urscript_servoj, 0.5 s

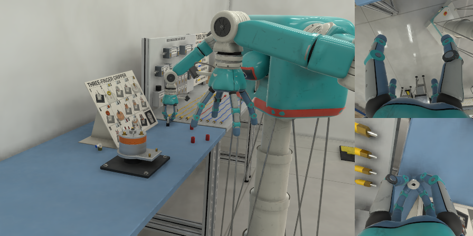R joints -2 87 -40 81 95 -48 -41, 244 -662 30, 0 0 -100, 87 50 0, 17, tips 0 -16 122, 15 0 123, 0 14 123, -16 0 123. L joints 38 81 -24 128 -86 101 -37, 337 365 304, 0 0 -100, 0 -100 0, 126, tips 0 73 123, 73 0 123, 0 -73 123, -73 0 123. Torso joints 552. Base. Camera 637 1144 536, -22 -94 -26, -97 22 3
servoj([-0.0375, 1.5194, -0.6949, 1.4074, 1.6517, -0.8410, -0.7116]) # right
rq_move(221) # right
set_thumb([0.000, -0.016, 0.122]) # right
set_index([0.015, 0.000, 0.123]) # right
set_middle([0.000, 0.014, 0.123]) # right
set_ring([-0.016, 0.000, 0.123]) # right
servoj([0.6633, 1.4163, -0.4246, 2.2274, -1.4987, 1.7705, -0.6393]) # left
rq_move(0) # left
set_thumb([0.000, 0.073, 0.123]) # left
set_index([0.073, 0.000, 0.123]) # left
set_middle([0.000, -0.073, 0.123]) # left
set_ring([-0.073, 0.000, 0.123]) # left
set_torso([0.552])
set_base([0.000, 0.000, 0.0000])

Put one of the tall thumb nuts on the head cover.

servoj([-0.0685, 1.5933, -0.6670, 1.4669, 1.6970, -0.8457, -0.7030]) # right
rq_move(251) # right
set_thumb([0.000, 0.008, 0.107]) # right
set_index([-0.017, 0.000, 0.098]) # right
set_middle([0.000, -0.019, 0.098]) # right
set_ring([0.018, 0.000, 0.097]) # right
set_base([0.000, 0.000, 0.0001])
